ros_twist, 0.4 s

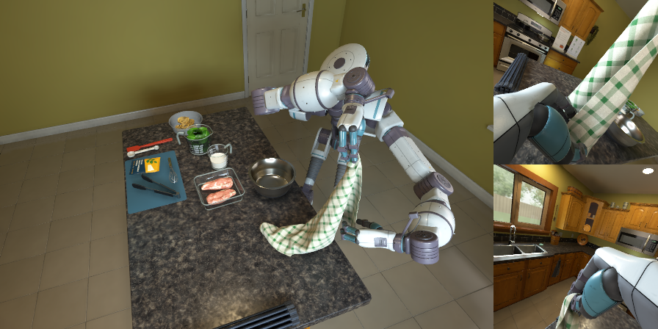R 815 194 524, 40 25 -88, 91 -24 34, 0, tips 19 49 153, 30 62 155, 6 60 153. L 794 253 197, -65 -60 -47, -68 73 1, 38, tips 22 -28 153, 30 -87 155, 6 -87 155. Camera 1636 254 1156, -67 -36 -65, -45 89 -3

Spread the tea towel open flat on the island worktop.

right_twist: {linear: {x: 0.000, y: 0.000, z: 0.000}, angular: {x: 0.00, y: 0.00, z: 0.00}}
right_gripper: {position: 0.000}
right_thumb: {thumb_x: 0.000, thumb_y: 0.000, thumb_z: 0.000}
right_index: {index_x: 0.000, index_y: 0.000, index_z: 0.000}
right_middle: {middle_x: 0.000, middle_y: 0.000, middle_z: 0.000}
left_twist: {linear: {x: 0.000, y: 0.000, z: 0.000}, angular: {x: 0.00, y: 0.00, z: 0.00}}
left_gripper: {position: 0.024}
left_thumb: {thumb_x: -0.002, thumb_y: -0.014, thumb_z: 0.000}
left_index: {index_x: 0.000, index_y: 0.016, index_z: 0.000}
left_middle: {middle_x: 0.000, middle_y: 0.016, middle_z: 0.000}
